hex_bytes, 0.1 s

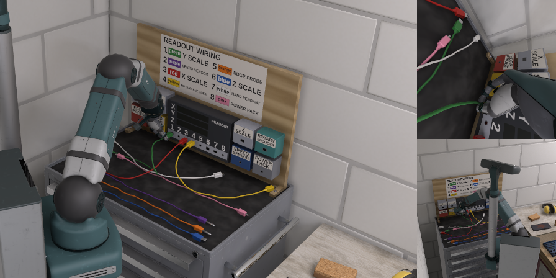R -88 1047 1917, 51 85 12, -45 14 88, 0, tips 15 33 125, 22 45 119, 5 40 64. Base. Camera 1118, 3 48 88, 100 -6 0

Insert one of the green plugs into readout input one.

7F6806806800800800FFF800800800800800800800800800800800800
